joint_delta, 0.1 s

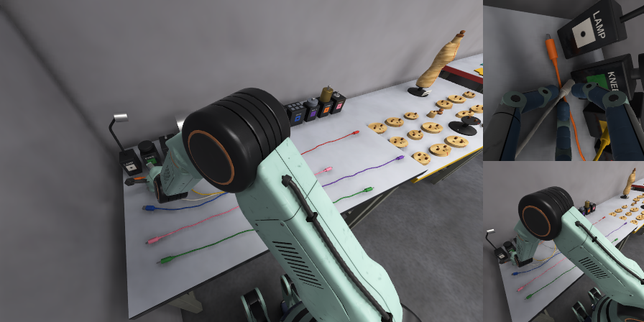R joints -31 33 105 26 -26 37, 580 329 21, 77 29 -57, 58 -70 41, 20, tips 0 -16 147, 18 10 147, -15 8 147. Torso joints 165. Base. Camera 53 181 593, 62 -24 -75, -37 -93 0

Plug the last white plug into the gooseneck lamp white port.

R500500500500500500494t500503500i497498500m503498501 B500500500
